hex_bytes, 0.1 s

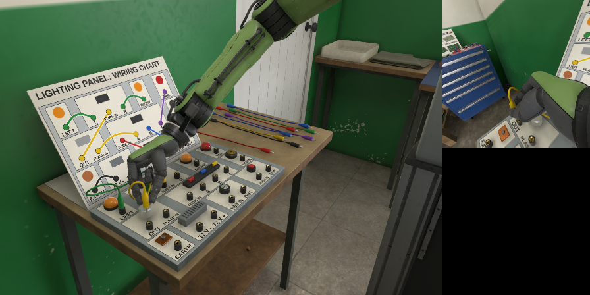R -149 416 567, 7 69 -72, -100 2 -8, 1, tips 15 36 124, 16 58 126, 6 45 63, -10 43 56. Camera 1332, 0 47 88, 100 -1 0

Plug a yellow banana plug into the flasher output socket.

7EA8098147EA804815FFF800800800800800800800800800800800800
